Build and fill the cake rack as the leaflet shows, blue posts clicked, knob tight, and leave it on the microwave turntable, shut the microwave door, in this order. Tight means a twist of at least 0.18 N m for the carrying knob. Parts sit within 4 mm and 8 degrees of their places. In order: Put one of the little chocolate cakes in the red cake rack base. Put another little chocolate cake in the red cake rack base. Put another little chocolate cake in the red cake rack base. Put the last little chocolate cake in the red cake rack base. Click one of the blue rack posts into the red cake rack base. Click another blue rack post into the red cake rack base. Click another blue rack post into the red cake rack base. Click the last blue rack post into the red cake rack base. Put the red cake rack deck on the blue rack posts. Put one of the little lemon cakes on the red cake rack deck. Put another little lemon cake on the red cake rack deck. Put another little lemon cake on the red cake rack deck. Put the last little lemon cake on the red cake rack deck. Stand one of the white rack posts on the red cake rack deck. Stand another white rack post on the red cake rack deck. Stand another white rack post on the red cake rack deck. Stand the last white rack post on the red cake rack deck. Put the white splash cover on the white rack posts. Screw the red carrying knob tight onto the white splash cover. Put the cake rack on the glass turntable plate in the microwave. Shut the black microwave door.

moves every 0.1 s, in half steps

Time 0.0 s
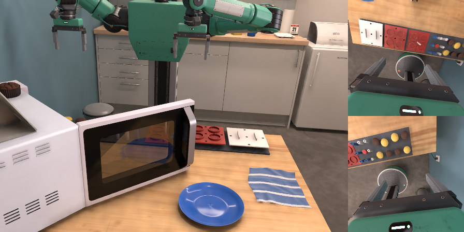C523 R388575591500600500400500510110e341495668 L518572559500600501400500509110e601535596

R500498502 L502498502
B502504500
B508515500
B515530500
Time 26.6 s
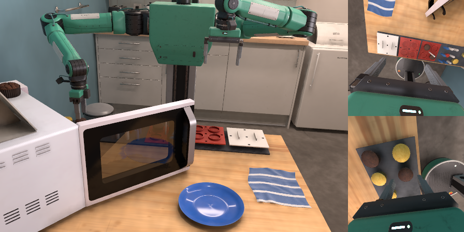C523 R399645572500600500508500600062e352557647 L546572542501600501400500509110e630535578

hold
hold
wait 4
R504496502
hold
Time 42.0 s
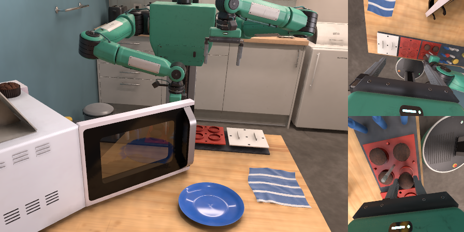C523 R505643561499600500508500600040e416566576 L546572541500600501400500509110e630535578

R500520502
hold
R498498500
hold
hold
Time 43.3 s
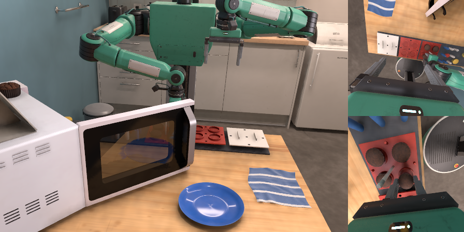C523 R505646561500600500508500600040e416567576 L546572541500600501400500509110e630535578

R498508502
R500516502
R500520504
R500520504
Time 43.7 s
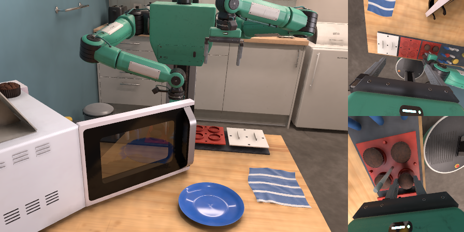C523 R505649561500600500508500600040e416569577 L546572541500600501400500509110e630535578

R498518502
R498514502
R498508502
hold
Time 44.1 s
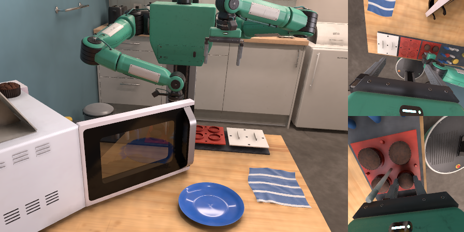C523 R505652562500600500508500600040e417571577 L546572541500600501400500509110e630535578

hold
R500500502500500500514
hold
hold
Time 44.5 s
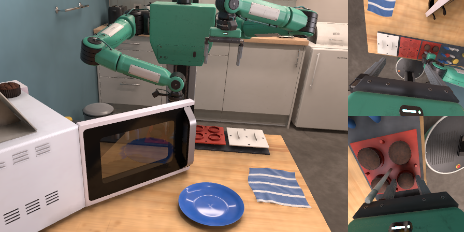C523 R505652562500600500508500600054e417571577 L546572541500600501400500509110e630535578

hold
R498494502
R498482502
R498464502500500500475
R496434500
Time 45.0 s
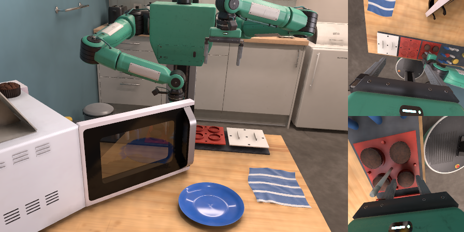C523 R505649562500600500508500600049e416569577 L546572541500600501400500509110e630535578

R492410500
R482400499
R468406497
R438434492
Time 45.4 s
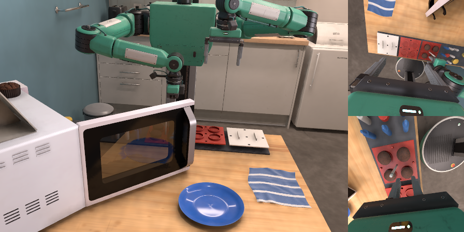C523 R501629561500600500509500600029e411558578 L546572542500600501400500509110e630535578

R412468489e421472535
R399502486
R401526486
R405542487500500500500
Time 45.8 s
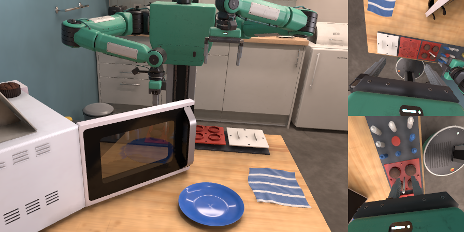C523 R481628558500600500508500600029e394556586 L546572542500600501400500509110e630535578

R416546489
R438536492
R460522495
R480510497
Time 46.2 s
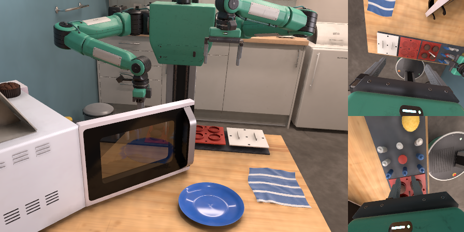C523 R467636556500600500508500600029e385559593 L546572542500600501400500509110e630535578

hold
hold
hold
hold
R500508502
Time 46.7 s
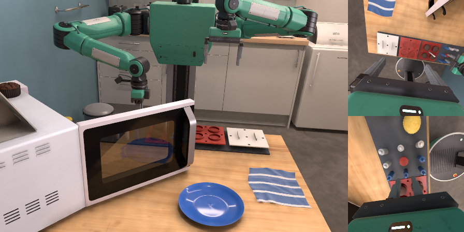C523 R466636556500600500508500600029e384560594 L546572541500600501400500509110e630535578

R500518502
R500530502
R500534502
R500538502
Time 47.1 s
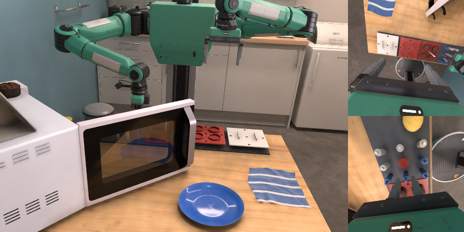C523 R466643556500600500508500600029e385563594 L546572541500600501400500509110e630535578

R500536502
R500530502
R500522500e506506496
R500512500
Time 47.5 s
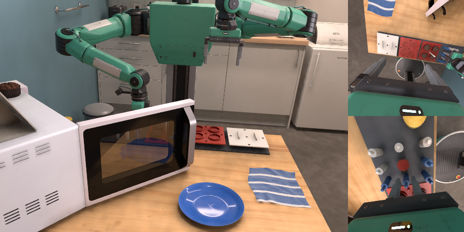C523 R466650556500600500508500600029e386566593 L546572541500600501400500509110e630535578

hold
R500498502
R500498502500500500471
hold
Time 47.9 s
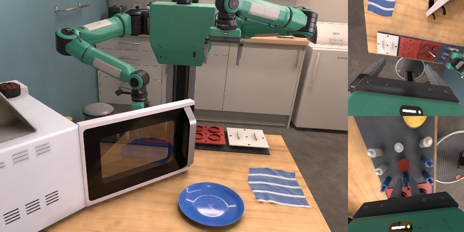C523 R466650556500600500508500600017e386566593 L546572542500600501400500509110e630535578

hold
hold
R500490502
R500472502
R510454494
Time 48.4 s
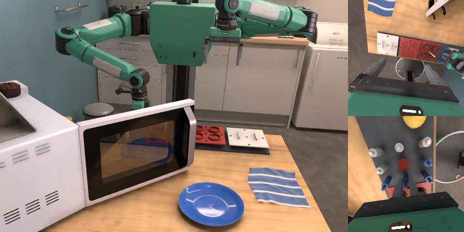C523 R467647555500600500508500600017e386565593 L546572541500600501400500509110e630535578

R531442479
R557450462
R576470447
R586492441
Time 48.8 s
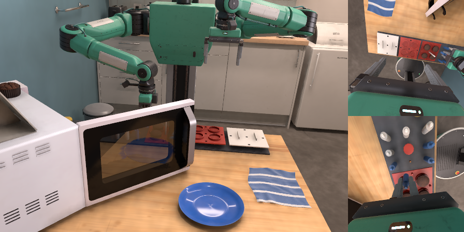C523 R477638548500600500508500600017e395561586 L546572542500600501400500509110e630535578

R586504439
R568514452
R541522473
R518522489
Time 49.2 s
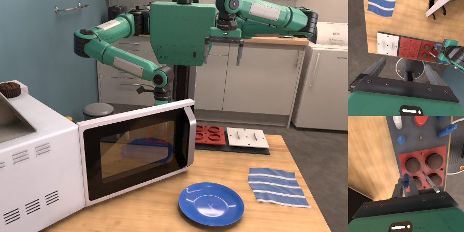C523 R492641537499600501508499600017e411564578 L546572541500600501400500509110e630535578

R504512498
hold
hold
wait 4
R500500502
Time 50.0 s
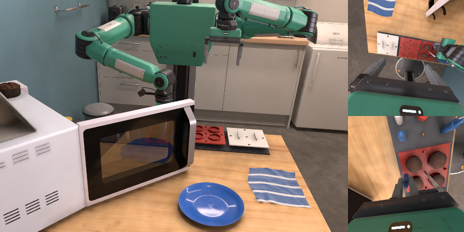C523 R492643537500600500508500600017e411565578 L546572541500600501400500509110e630535578

R502502502
R506504502
R506506500498500500500
R504508500
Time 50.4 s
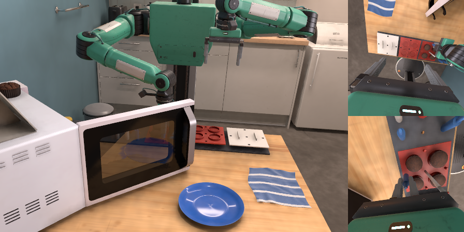C523 R493644536500600500508500600017e413566578 L546572541500600501400500509110e630535578

R502508502
R500508502
R500508500
R500508500
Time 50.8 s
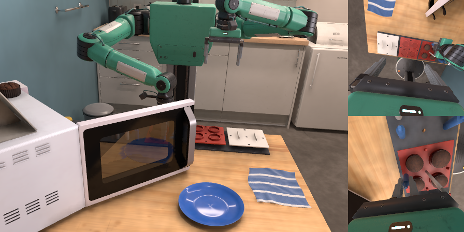C523 R494646536500600499508501600017e413567578 L546572541500600501400500509110e630535578

R500508502
R498510502
R498510502
R498508502
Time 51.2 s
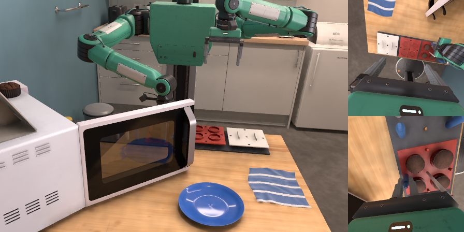C523 R494648536500600499508501600017e414569578 L546572541500600501400500509110e630535578

R498508502
R498514502
R498518502
R498522502
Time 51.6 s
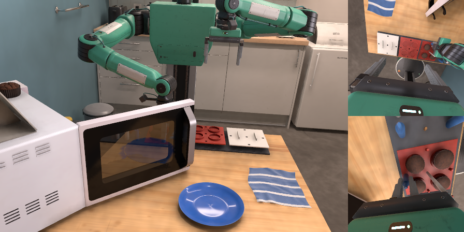C523 R494648536500600499508501600017e414569578 L546572542500600501400500509110e630535578

R498524502e504508500
R498500500e500500500
hold
hold
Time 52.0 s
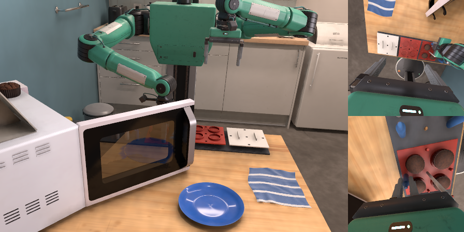C523 R494649536500600499508501600017e414569578 L546572541500600501400500509110e630535578

hold
hold
hold
R500496504498500500500
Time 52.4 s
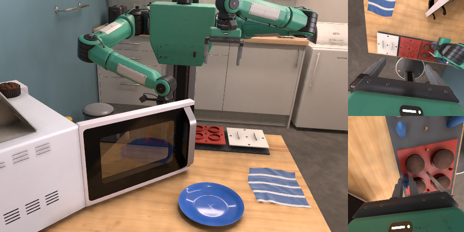C523 R494649536500600499508501600017e414569578 L546572541500600501400500509110e630535578

R500492504
hold
hold
hold
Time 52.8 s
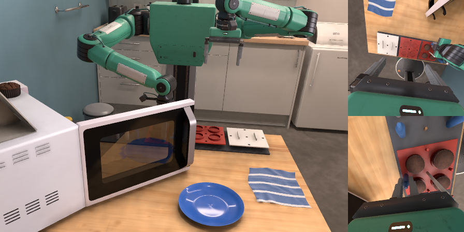C523 R494648536500600498508502600017e413568578 L546572541500600501400500509110e630535578

hold
R498498502
R498502502500500500510
hold
hold
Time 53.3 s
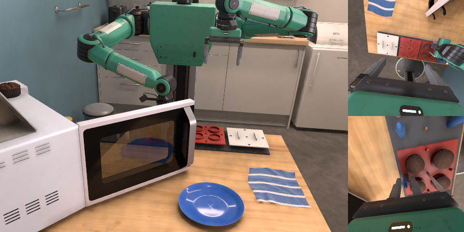C523 R494648536500600498508502600027e413568578 L546572542500600501400500509110e630535578

hold
R500496502
R500482502
R498464504500500500503
R489442514
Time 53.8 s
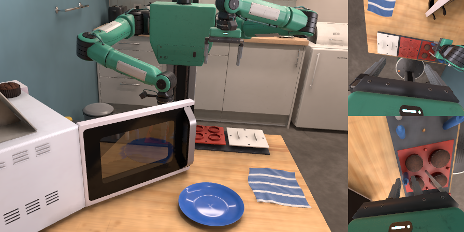C523 R494644537500600498508502600030e413567578 L546572541500600501400500509110e630535578

R475430529
R456450554
R441480576502500500500
R431500587
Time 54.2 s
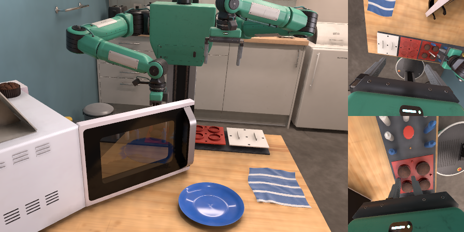C523 R484635549500600498508502600030e401561582 L546572542500600501400500509110e630535578

R429502587504500500500
R431502587
R437502582
R452502564
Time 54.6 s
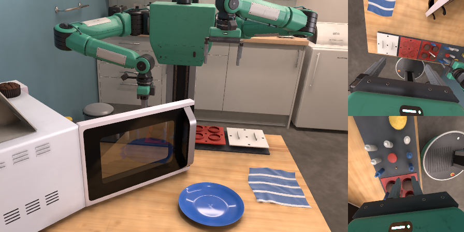C523 R470636566500600499508501600030e385561593 L546572542500600501400500509110e630535578

R469502541
R485502521
R494500508
hold
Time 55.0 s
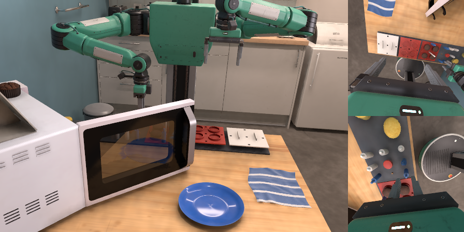C523 R467636570500600500508500600030e381561597 L546572541500600501400500509110e630535578

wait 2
R500508502
R500520502
R500530502e506510496
R502536502
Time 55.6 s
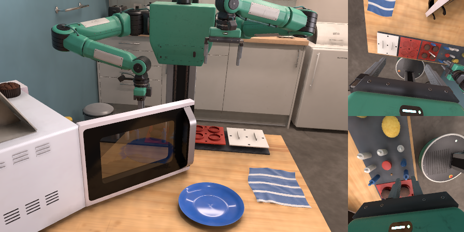C523 R467640570500600500508500600030e381563597 L546572541500600501400500509110e630535578

R502538502500500500500
R500538502
R500532502
R500524502
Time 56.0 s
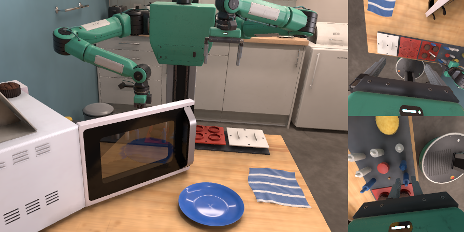C523 R468648570500600500508500600030e382567597 L546572541500600501400500509110e630535578

R500514504
hold
hold
R500496500500500500470
